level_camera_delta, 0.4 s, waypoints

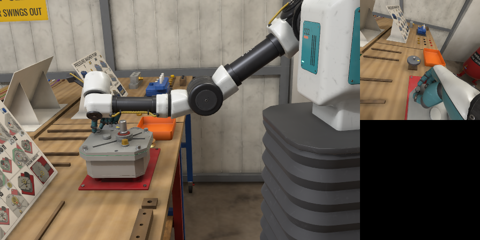R -292 422 1190, -37 91 16, 40 0 92, 11, tips 16 28 124, 15 65 125, 6 43 74, -10 41 66, -22 39 59. Base. Camera 1442, -1 32 95, 100 4 0

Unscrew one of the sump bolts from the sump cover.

R500501500499499500494t499504500i500496500m500500500r500500499l500500499 B500500500
